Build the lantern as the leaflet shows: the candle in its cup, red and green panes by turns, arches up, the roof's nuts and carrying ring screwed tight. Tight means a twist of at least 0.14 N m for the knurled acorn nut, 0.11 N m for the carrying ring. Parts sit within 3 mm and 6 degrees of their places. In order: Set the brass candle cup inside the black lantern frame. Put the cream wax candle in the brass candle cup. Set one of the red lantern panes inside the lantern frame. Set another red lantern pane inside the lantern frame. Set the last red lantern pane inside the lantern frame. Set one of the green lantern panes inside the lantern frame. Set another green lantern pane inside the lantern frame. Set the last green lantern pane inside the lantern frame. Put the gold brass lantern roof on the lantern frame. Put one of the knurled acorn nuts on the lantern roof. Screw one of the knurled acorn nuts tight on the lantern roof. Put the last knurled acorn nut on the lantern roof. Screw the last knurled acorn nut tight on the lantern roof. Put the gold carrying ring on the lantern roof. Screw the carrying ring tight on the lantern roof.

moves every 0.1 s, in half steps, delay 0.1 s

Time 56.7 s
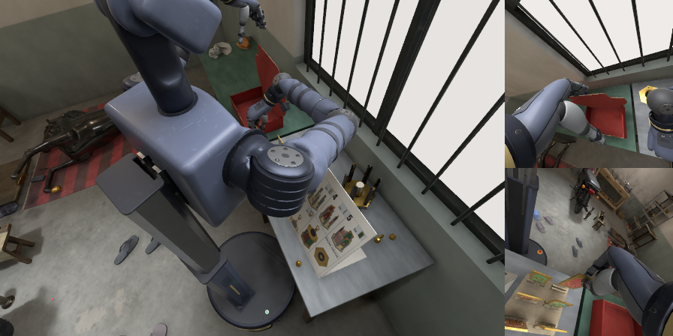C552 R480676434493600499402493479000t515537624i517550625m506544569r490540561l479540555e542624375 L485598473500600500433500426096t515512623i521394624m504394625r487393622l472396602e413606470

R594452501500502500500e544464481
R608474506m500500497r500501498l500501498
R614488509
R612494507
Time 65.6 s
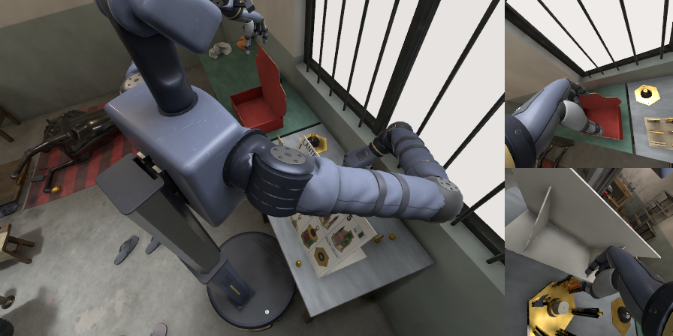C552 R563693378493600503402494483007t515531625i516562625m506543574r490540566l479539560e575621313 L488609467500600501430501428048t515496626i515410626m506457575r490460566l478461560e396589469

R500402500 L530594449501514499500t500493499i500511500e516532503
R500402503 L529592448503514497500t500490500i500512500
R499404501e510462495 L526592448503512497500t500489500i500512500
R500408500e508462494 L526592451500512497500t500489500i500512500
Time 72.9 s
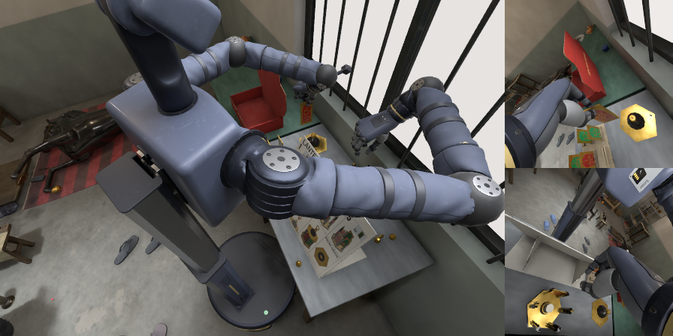C552 R564655373493600503401494487007t515531625i516562625m506543574r490540566l479539560e577606302 L533664452498600508541508409000t515461624i517448626m507455563r490457555l478458551e471602451

R502500494 L502498494 B500500434
B500500429
L501500498 B500500426
B500500426
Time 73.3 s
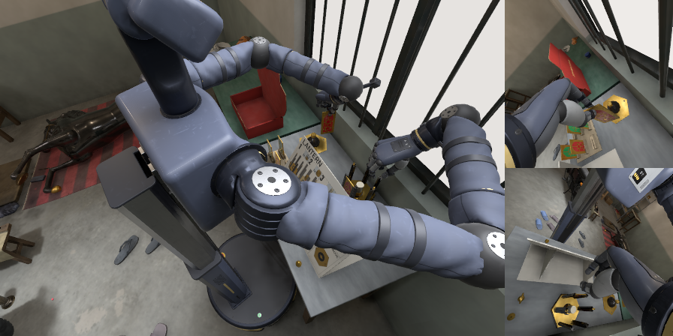C552 R569655349494600504400494506007t515531625i516562625m506543574r490540566l479539560e568606278 L553664432499600508524508403000t515461624i517448626m507455563r490457555l478458551e492602443

Lt503489496 B500500429
L498498499 B500500436
L497498501 B500500445
B500500456
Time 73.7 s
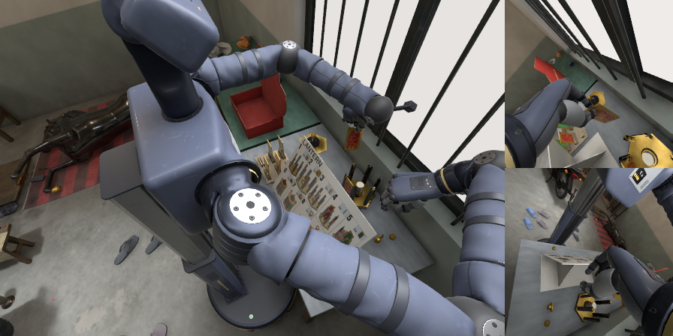C552 R569655325495600506403494524007t515531625i516562625m506543574r490540566l479539560e553606253 L569664410501600508505508400000t516461624i517448626m507455563r490457555l478458551e513602431

B500500469
L499500506 B500500484
R501500506 L499500506
hold
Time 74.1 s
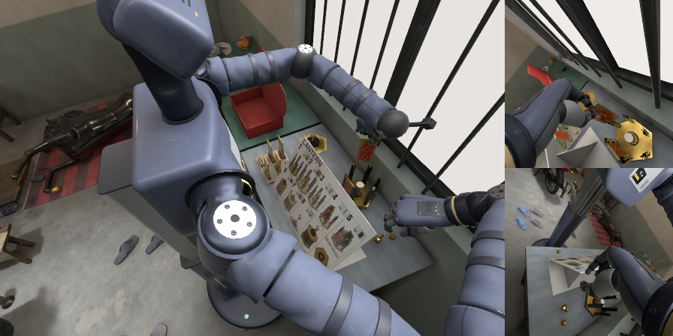C552 R567655310496600506407494536007t515531625i516562625m506543574r490540566l479539560e544606243 L577664394502600508493508401000t516461624i517448626m507455563r490457555l478458551e522602424

R499498504
hold
hold
L500500498
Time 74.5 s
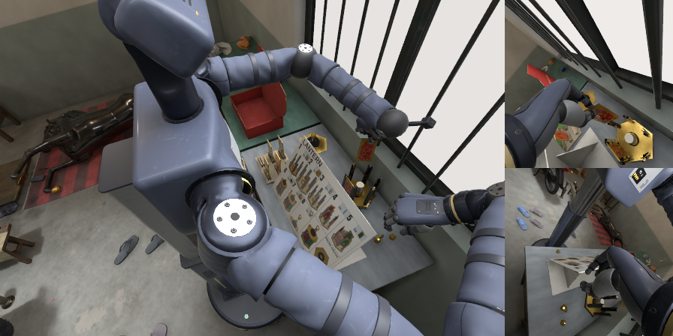C552 R567655311496600506407494536007t515531625i516562625m506543574r490540566l479539560e544606243 L577664395502600508493508401000t516461624i517448626m507455563r490457555l478458551e522602424

L505510503502500500500
L509520506504500503500
L509522506505500503500
L510518502505500503500
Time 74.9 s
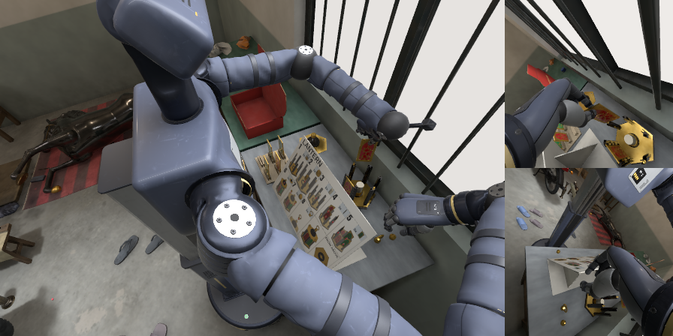C552 R567655311496600506407494536007t515531625i516562625m506543574r490540566l479539560e544606243 L578666396501600509493509401000t516461624i517448626m507455563r490457555l478458551e522603423

L506510501
hold
hold
L500500502
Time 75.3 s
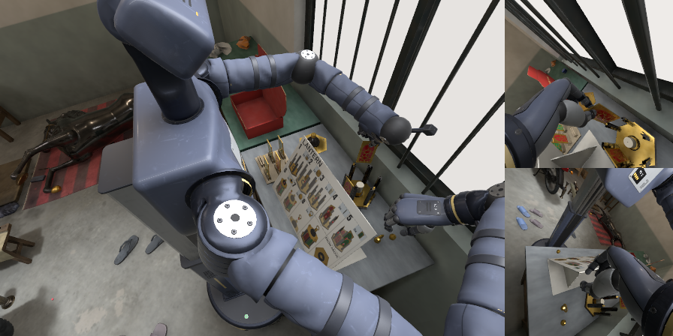C552 R567655311496600506407494536007t515531625i516562625m506543574r490540566l479539560e544606243 L579669396499599512493512401000t516461624i517448626m507455563r490457555l478458551e522605420

hold
hold
hold
hold
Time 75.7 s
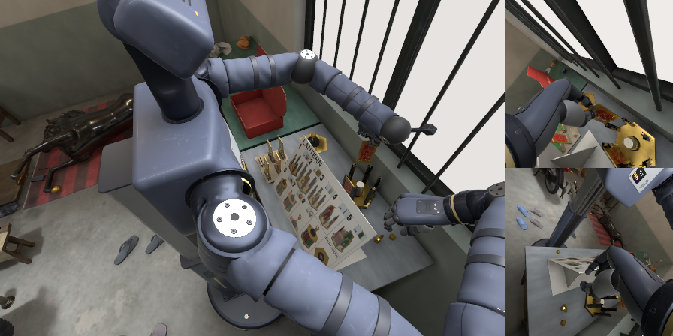C552 R567655311496600506407494536007t515531625i516562625m506543574r490540566l479539560e544606243 L579669396499599512493512401000t516461624i517448626m507455563r490457555l478458551e522605420

L498512500
L500524498
L500526498
L502520500
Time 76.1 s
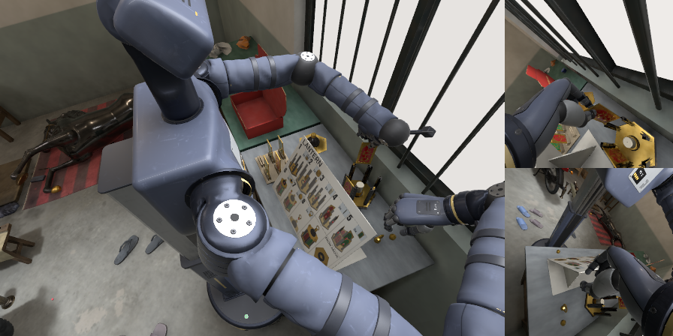C552 R567655311496600506407494536007t515531625i516562625m506543574r490540566l479539560e544606243 L579671396499599512493512401000t516461624i517448626m507455563r490457555l478458551e522606420

L500518500
L500516500
L498510500
hold
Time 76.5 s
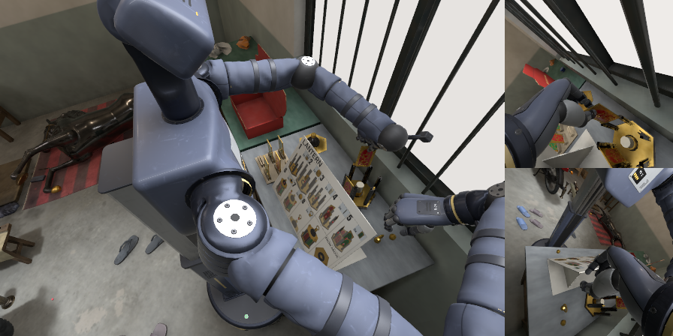C552 R567655311496600506407494536007t515531625i516562625m506543574r490540566l479539560e544606243 L579675396499599512493512401000t516461624i517448626m507455563r490457555l478458551e522609418

hold
hold
L500516500
L498538498502502500500
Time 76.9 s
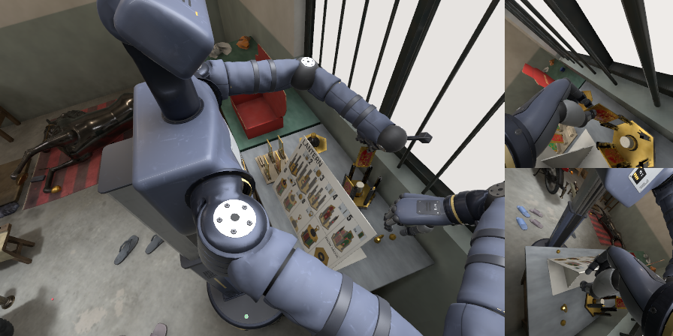C552 R567655311496600506407494536007t515531625i516562625m506543574r490540566l479539560e544606243 L579676396500599512493512401000t516461624i517448626m507455563r490457555l478458551e522609418

L498554498e500524482
L498562500
L500572502
L502578500
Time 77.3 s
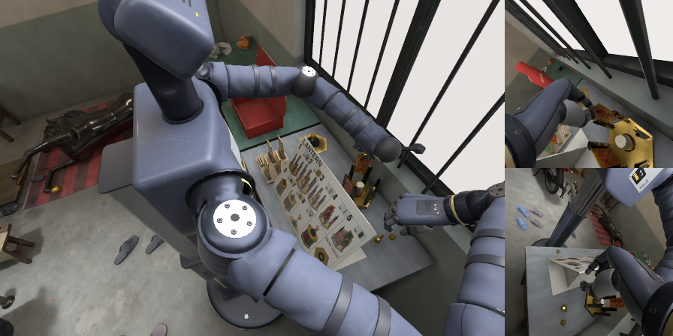C552 R567655311496600506407494536007t515531625i516562625m506543574r490540566l479539560e544606243 L579688396499599513492513401000t516461624i517448626m507455563r490457555l478458551e522614415

L502566500e487550473
L500550500e485546481
L500536502e486536487
L500524502t502492498i501508497e492524490
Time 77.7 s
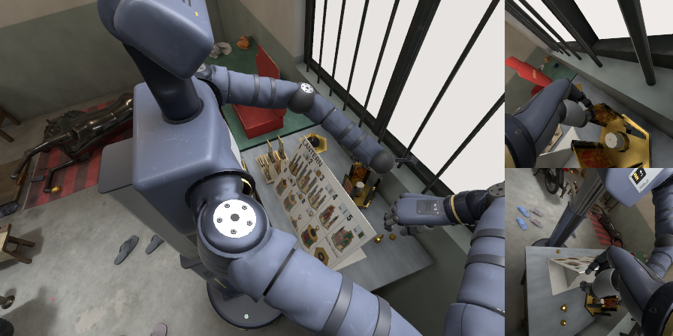C552 R567655311496600506407494536007t515531625i516562625m506543574r490540566l479539560e544606243 L579702396499599513492513401000t516461624i517448626m507455563r490457555l478458551e519624410

L498512500t500497499i500503499e495514495
L498502500t500501500i500499500e496510501
Lt500502500i500498500
Lt500503500i500497500
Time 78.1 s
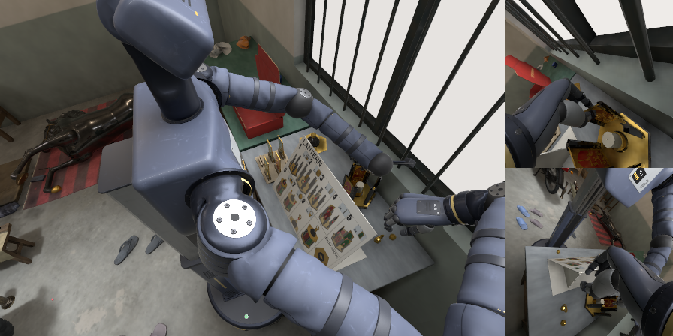C552 R567655311496600506407494536007t515531625i516562625m506543574r490540566l479539560e544606243 L579704396499599513492513401000t516463624i517447626m507455563r490457555l478458551e518628409

Lt501504500i500496500
Lt500507500i499491500m500501505r500502504l500502504
Lt500504500i499493500m500501504l500501503
Lt499502500m500501508r500502507l501502506
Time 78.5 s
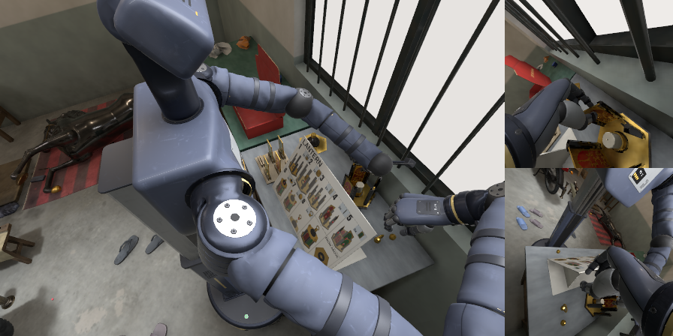C552 R567655311496600506407494536007t515531625i516562625m506543574r490540566l479539560e544606243 L579704396499599513492513401005t516468624i516441626m507456565r490458558l478460553e517628409

L500496500r500500504
L500482500m500499504r500500502l500500503e498500508
L500466500i499499500m500500502r500500502l500500502e497500516
L498466500500502500500m500500502
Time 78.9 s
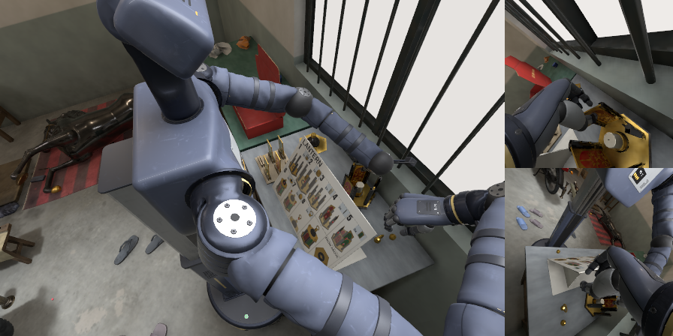C552 R567655311496600506407494536007t515531625i516562625m506543574r490540566l479539560e544606243 L579701396499599513492513401007t515469624i516438626m507456572r490459563l478461557e517628409

L498468500500508500500t500502500i499498499r500500502
L498460500500522500500m500500502r500500502l501500501
L497448504500536500500i500498500
L493436505500550500500r500501501
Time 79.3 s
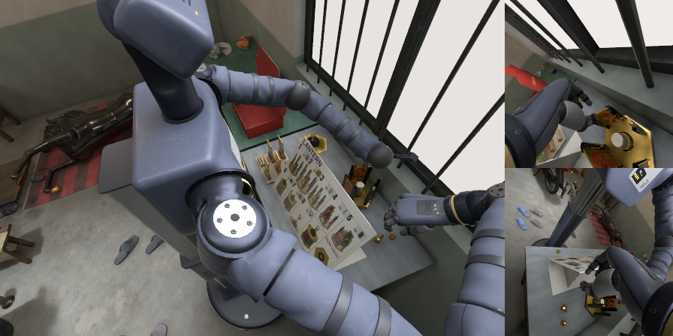C552 R567655311496600506407494536007t515531625i516562625m506543574r490540566l479539560e544606243 L579693396501599513481513403009t515471624i515436625m507457574r490459565l479461559e517626416

L489428506500562502500e486446591
L484430507498566502500e480440592
L480436508498566502500e470444590
L476440509498566502500e460448588
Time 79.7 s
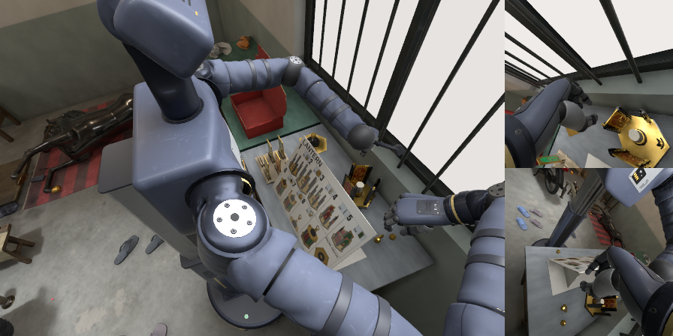C552 R567655311496600506407494536007t515531625i516562625m506543574r490540566l479539560e544606243 L577678397506599511440512421010t515471624i515435625m507457575r490460566l479461559e514616434

L471446511500568502500e452448586
L465452511500566500500e442452584
L461458511498566500500e436458577
L457462512498566502500
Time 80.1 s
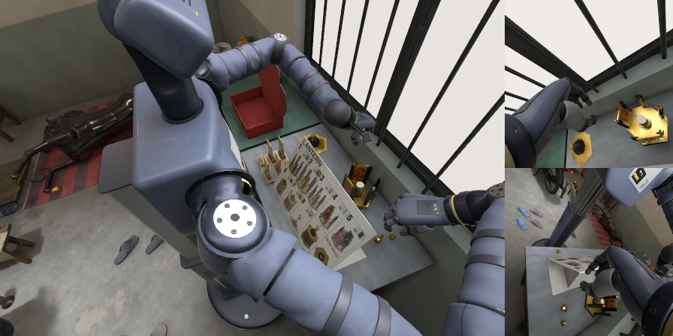C552 R567655311495600506407494536007t515531625i516562625m506543574r490540566l479539560e544606243 L570667399510599507410512459010t515471624i515435625m507457575r490460566l479461559e504605452

L453466513498566502500
L452472515498566502500
L453478513500568502500e420464551
L451484513500568502500e426460542
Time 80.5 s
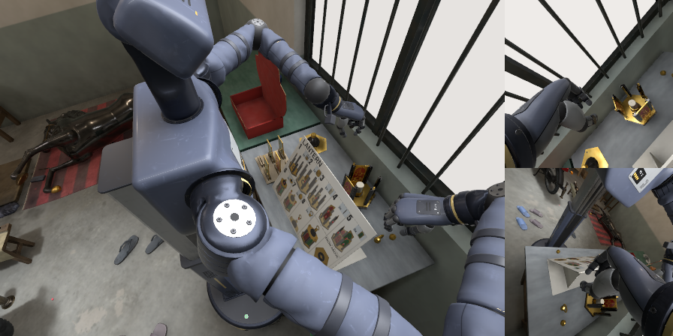C552 R567655311496600506407494536007t515531625i516562625m506543574r490540566l479539560e544606243 L560660402511599501401511506010t515471624i515435625m507457575r490460566l479461559e488598467

L450488515499566504500
L454494515499560504500
L460496515498556502500e461456513
L463498513498552502500e472458507
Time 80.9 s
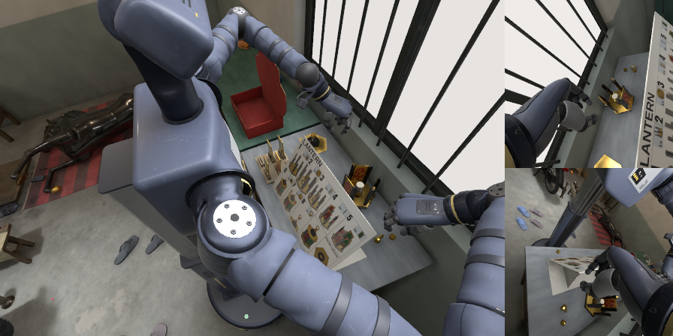C552 R567655311496600506407494536007t515531625i516562625m506543574r490540566l479539560e544606243 L550658404509600497415509551010t515471624i515435625m507457575r490460566l479461559e473589474

L467498514500548502500e476478505
L467500514500548502500e474514509
L460502515500554502500e469540512
L452502517502562502500
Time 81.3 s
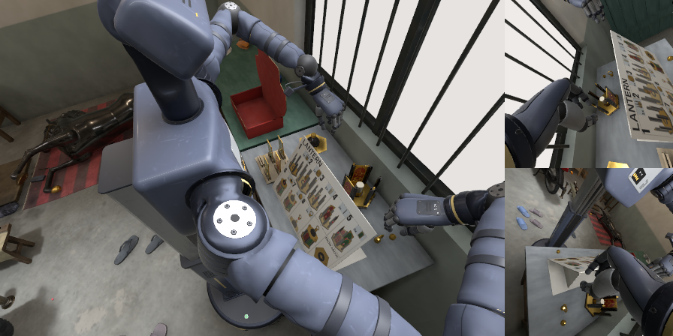C552 R567655311496600506407494536007t515531625i516562625m506543574r490540566l479539560e544606243 L543658406507600494435509575010t515471624i515435625m507457575r490460566l479461559e467586476

L446502516500568502500
L446500514500568500500
L447502512500568500500
L446504514502568502500
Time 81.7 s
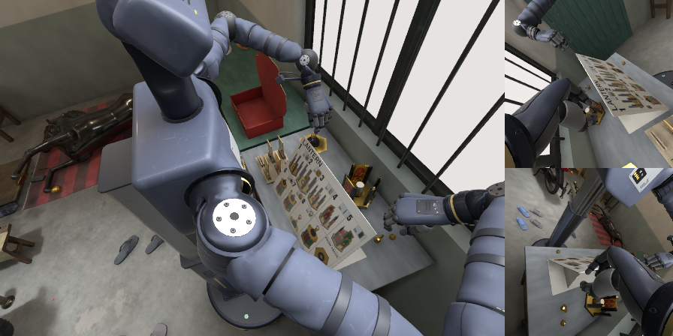C552 R567655311496600506407494536007t515531625i516562625m506543574r490540566l479539560e544606243 L530658410503600492482509598010t515471624i515435625m507457575r490460566l479461559e463592477

L442508517502568502500e515500497
L437514518502568500500
L435522518502568500500
L433528517504570503500
